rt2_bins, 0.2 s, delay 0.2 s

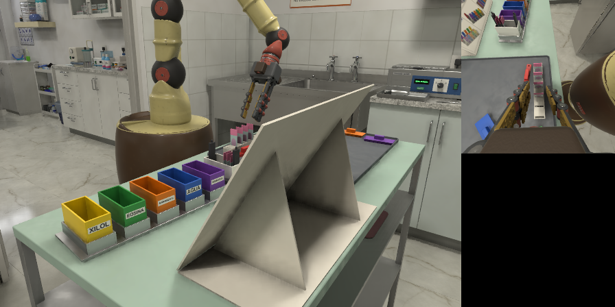R 385 -110 987, -18 -53 -83, -94 33 -1, 38. Base. Camera 654 -1190 1226, -28 90 -32, 95 30 0

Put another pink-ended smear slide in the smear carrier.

0 127 127 123 128 128 128 181 128 128 128
